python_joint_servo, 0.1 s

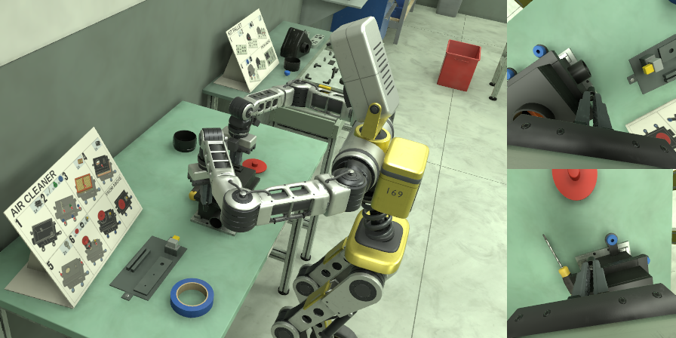R joints 86 13 -83 87 -94 96 168, 443 1 104, 0 1 -100, -100 7 0, 8. L joints 90 50 -86 105 -89 94 -168, 440 218 108, 1 0 -100, 67 74 1, 7. Torso joints 393. Base. Camera -61 1363 1075, 25 -79 -56, -92 -38 11
right.servo_j([1.509, 0.228, -1.440, 1.524, -1.637, 1.679, 2.927])
right.gripper.move(0.008)
left.servo_j([1.573, 0.879, -1.507, 1.829, -1.561, 1.634, -2.929])
left.gripper.move(0.007)
torso.move(0.393)
base.move(0.000, 0.000, 0.000)

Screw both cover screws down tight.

right.servo_j([1.510, 0.227, -1.441, 1.525, -1.637, 1.680, 2.931])
right.gripper.move(0.000)
left.servo_j([1.573, 0.877, -1.507, 1.830, -1.559, 1.635, -2.929])
left.gripper.move(0.000)
